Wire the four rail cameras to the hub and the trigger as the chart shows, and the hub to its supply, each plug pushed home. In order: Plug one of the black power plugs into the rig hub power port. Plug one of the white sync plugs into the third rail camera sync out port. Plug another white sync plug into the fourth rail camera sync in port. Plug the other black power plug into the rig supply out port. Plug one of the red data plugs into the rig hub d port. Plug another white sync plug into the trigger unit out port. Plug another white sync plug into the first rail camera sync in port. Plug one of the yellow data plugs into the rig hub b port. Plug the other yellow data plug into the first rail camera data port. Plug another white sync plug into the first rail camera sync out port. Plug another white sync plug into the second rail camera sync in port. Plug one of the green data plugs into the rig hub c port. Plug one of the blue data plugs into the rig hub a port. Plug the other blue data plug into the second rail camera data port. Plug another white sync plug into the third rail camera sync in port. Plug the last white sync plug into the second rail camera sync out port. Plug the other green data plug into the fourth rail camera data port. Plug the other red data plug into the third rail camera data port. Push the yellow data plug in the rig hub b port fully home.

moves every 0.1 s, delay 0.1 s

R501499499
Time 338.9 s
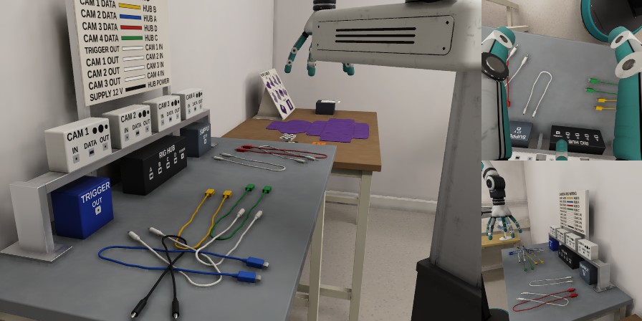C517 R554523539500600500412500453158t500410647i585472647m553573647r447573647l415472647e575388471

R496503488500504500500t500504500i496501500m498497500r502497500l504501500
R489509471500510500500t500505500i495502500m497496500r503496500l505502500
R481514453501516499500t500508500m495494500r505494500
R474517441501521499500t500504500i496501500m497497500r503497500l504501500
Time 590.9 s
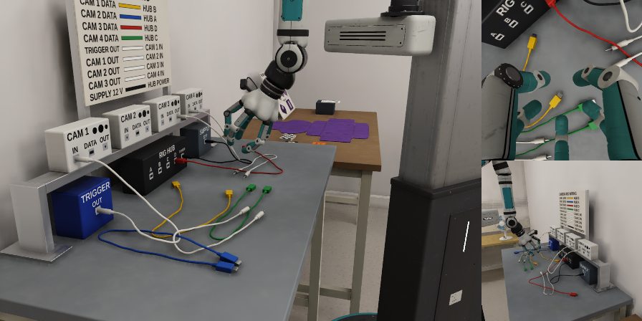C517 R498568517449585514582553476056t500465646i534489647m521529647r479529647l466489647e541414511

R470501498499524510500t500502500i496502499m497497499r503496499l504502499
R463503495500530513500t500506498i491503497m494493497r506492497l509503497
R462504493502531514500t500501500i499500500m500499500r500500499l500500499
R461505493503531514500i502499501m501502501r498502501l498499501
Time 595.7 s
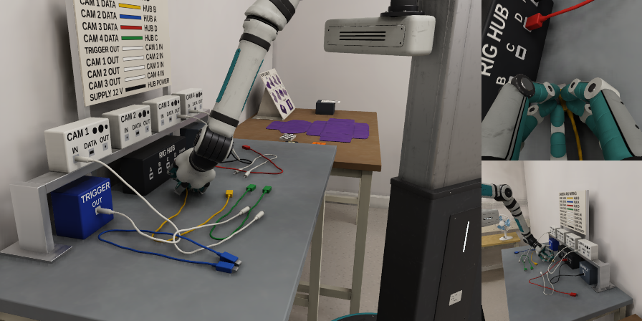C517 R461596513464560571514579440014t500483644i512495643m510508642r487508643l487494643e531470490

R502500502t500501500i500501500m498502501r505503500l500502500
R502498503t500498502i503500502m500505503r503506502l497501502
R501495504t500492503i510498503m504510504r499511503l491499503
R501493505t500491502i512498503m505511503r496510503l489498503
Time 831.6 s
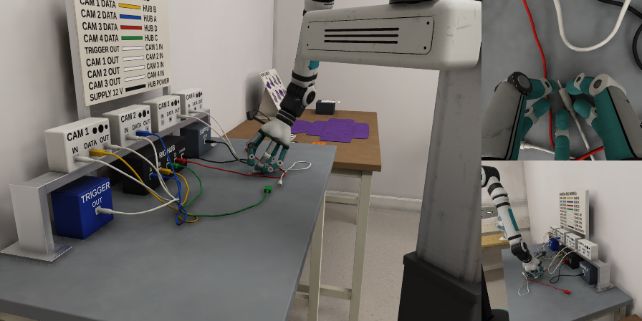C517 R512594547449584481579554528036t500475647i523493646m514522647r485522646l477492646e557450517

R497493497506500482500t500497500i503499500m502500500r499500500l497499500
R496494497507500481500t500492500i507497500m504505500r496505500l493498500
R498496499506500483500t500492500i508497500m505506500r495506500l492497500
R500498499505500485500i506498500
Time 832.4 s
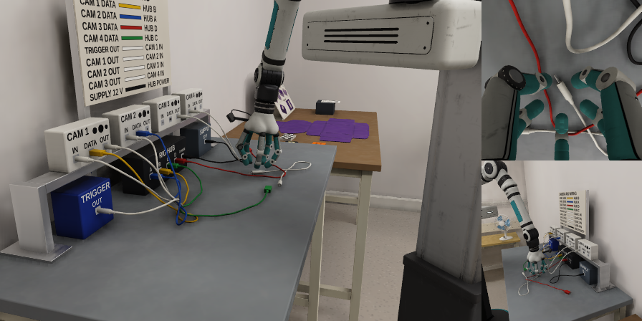C517 R511592547489599496594512533049t500468647i531490646m519526647r481526646l470490646e542439508

R501498500502500496500
R502499500501500498500
hold
hold
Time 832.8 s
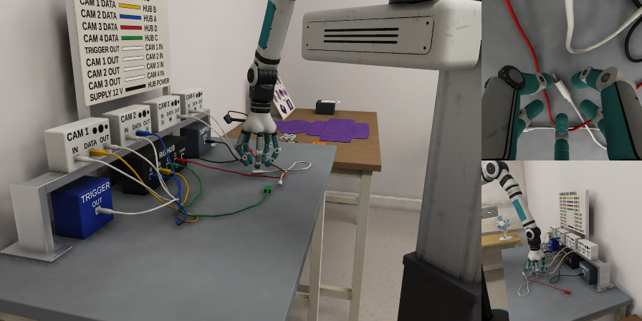C517 R511592547495600498594506534049t500468647i531490646m519526647r481526647l469490646e540439507

hold
R502504499500505500500t500504500i497501500m498497500r502497500l503501500
R503509499500509500500t500505500i496502500m497496500r503496500l506502500
R503511499500508500500t500505500i496502500m497496500l504502500
R503510499t500505500i496502500m497496500r503496500l504502500
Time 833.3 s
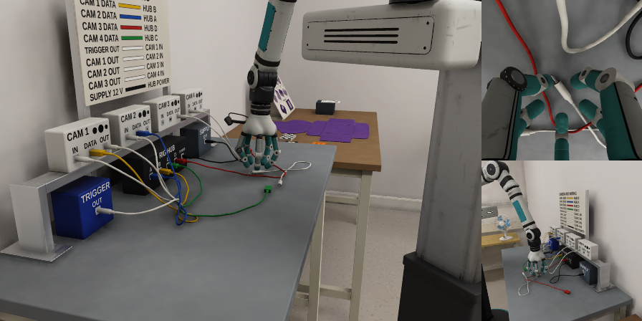C517 R511594547495600498596505527044t500471647i529490646m518524647r482524647l471490646e540441507

R502506499t500505500i496501500m497496500r503496500l504502500
R501503500i495501500m497496500l504501500
R500502499t500501499i498500499m499498499l502500499
R499503499t500501499i498501499m499498499l502500499
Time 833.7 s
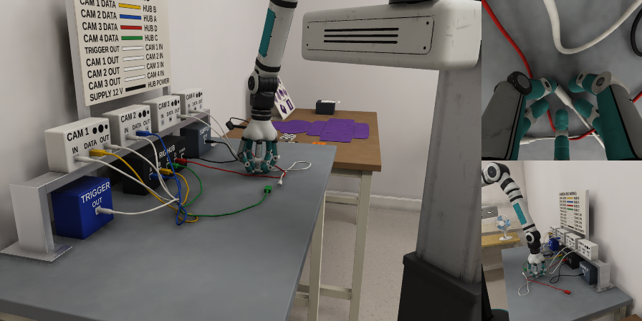C517 R512597547495600498597505524033t500476647i524492647m515520647r486520647l476493647e539444508

R499503499t500500501i499501500m499500500l501500500
R499502500t500500501
Ri499500501
R501500499
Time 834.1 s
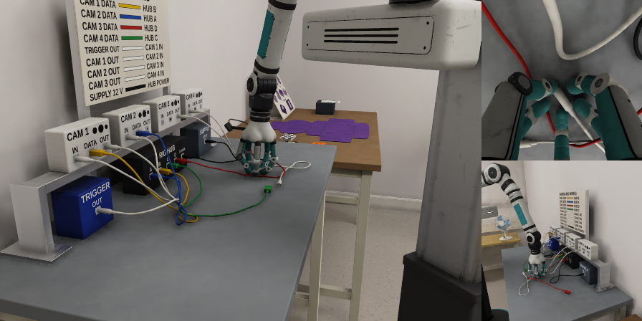C517 R511598547495600498597506524030t500478646i523493646m513519646r486519647l478493646e539445508

Rt500499501
hold
hold
hold
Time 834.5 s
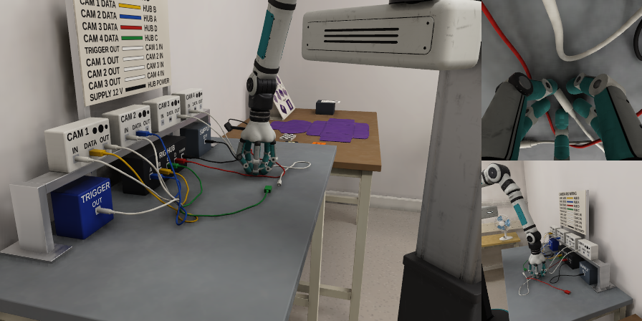C517 R510598547495600498597506524031t500477647i522493647m513519647r486519647l478493646e539445508

hold
hold
hold
hold
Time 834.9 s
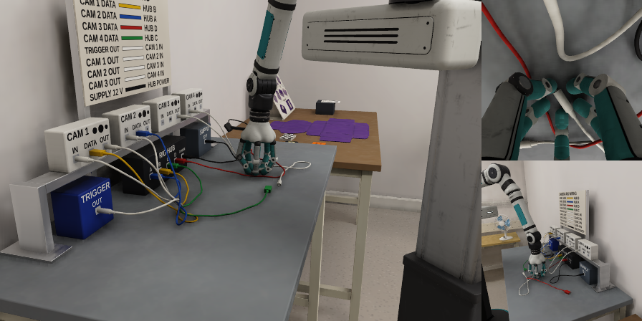C517 R510598547495600498597505524031t500476647i522493647m513519647r486519647l478493646e539445508

hold
hold
Rt500501499
hold
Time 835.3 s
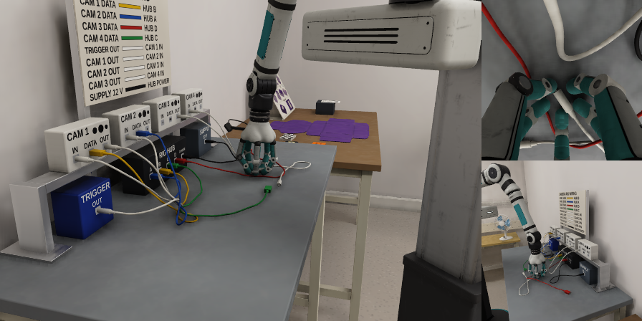C517 R510598547495600498597505524031t500476647i522493647m513519647r486519647l478493646e539445508

hold
Ri498501500m500499500r501499500
R501499499t500502499i497501499m499498499r501498499l502501499
Rt500503499i495502498m497496498r503496498l504502498
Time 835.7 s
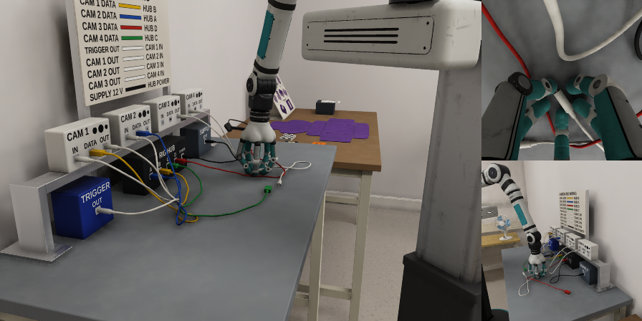C517 R510598547495600498597505524030t500477646i521493647m513519647r487519647l478493646e539445508

Rt500503499
Rl503501499
Rm498498499
hold
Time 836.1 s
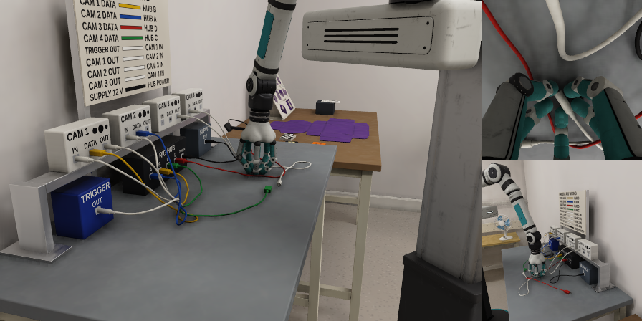C517 R510598546495600498597505524025t500479646i517495645m512516645r488516645l482494645e539445508

hold
R501499500499500502500i501500500m499499500r501500500l499499501
R502498500499500505500
R503498500499500507500t500499500m500501500l498499501
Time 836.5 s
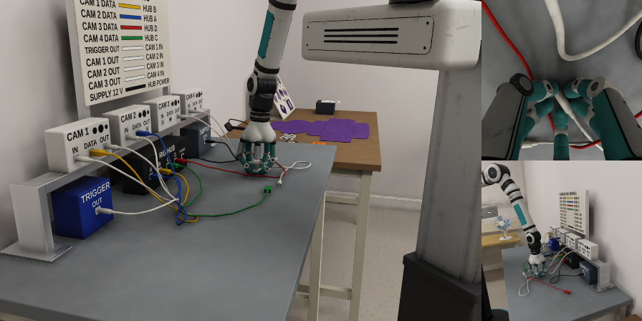C517 R510598547493600498597507524024t500480645i517495645m512516646r487516645l482494645e539445508

R504498500498500508500i501499501r500501500
R504499499498500508500
R503499499498500508500
R503498500497501511500i501500500
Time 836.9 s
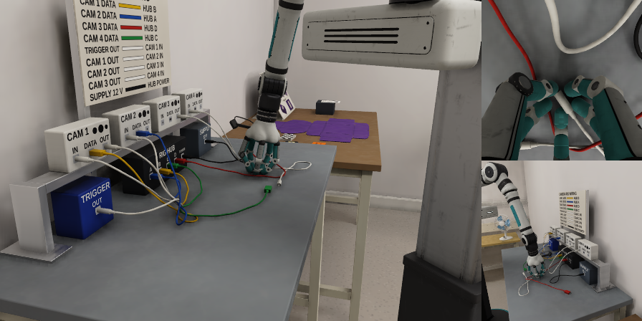C517 R511598546482598495595519524026t500479645i518494646m512517646r487517646l480493646e543444510

R503498500496500514500t500500501l499500500
R504498501496500516500
R504498502496500517500
R504498501496500517500
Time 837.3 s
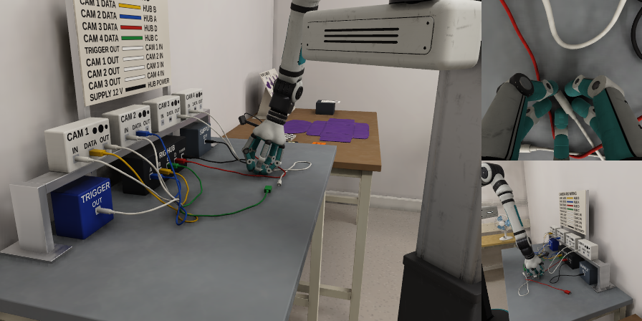C517 R511597547463592490590539522027t500479646i519494646m512517646r487517646l480493646e550446514

R505498500496500517500r501500500
R505498500496500517500
R504499500497500516500
R503499500498500510500
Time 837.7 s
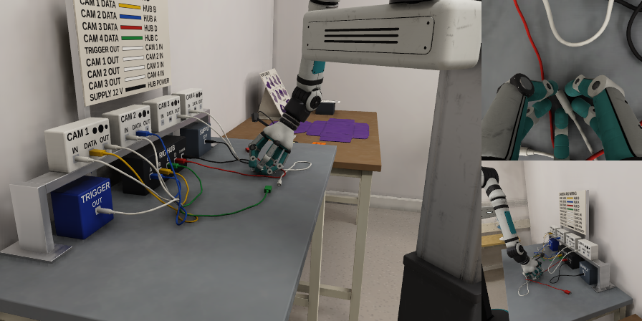C517 R512596547441580485577561519027t500479646i519494646m512517646r487517646l479493646e559451518

R502499500499500504500
hold
hold
hold
R502498499t500501499i498500499m498498499r502498499l502501499
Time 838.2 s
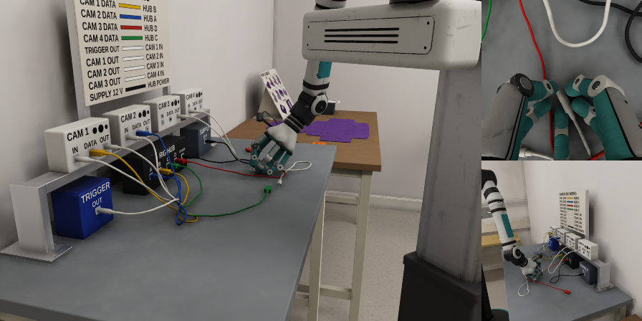C517 R512596547436576484573566518026t500479646i519494646m512517646r487517646l479493646e562454520

Rt500504498i494502498m496495498r504495498l506502498
R503497500t500505498i493502497m495494497r505494497l507502497
R503496500t500504498i494502497m495494497r505495497l506502497
R502493499t500503499i496501498r505496497l504501498
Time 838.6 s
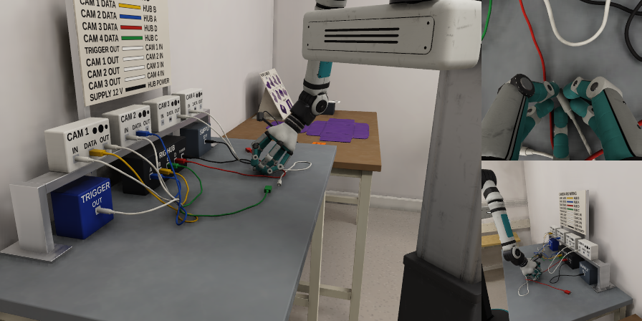C517 R513596547437576484573565518020t500482645i515495644m511514645r488514645l484495644e562454520

R501490499
R501488500
R501488499
hold
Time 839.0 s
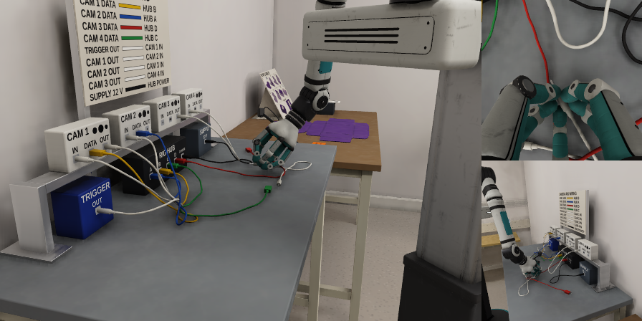C517 R513592547437576484573565518016t500485644i511496642m511511644r488512644l487496642e563450519

hold
R501499499
hold
hold
hold
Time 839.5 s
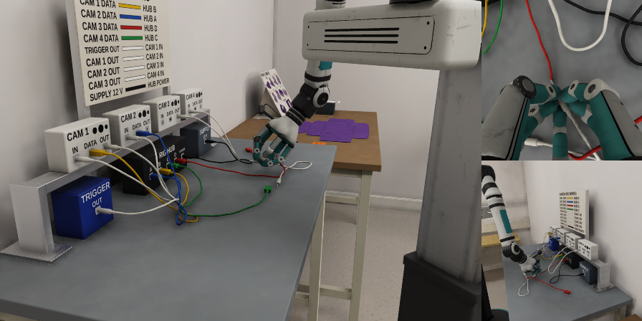C517 R514590547437576484573565518016t500485644i511496642m511511644r488512644l487496642e563449519

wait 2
R490497486t500502499i498501499m495497497r505497497l502501499
R478493472500501500500t500504498i495502498m493494496r507495496l505502498
R467486463500504500500r507494496
R460481461500508500500i496502498m493495496
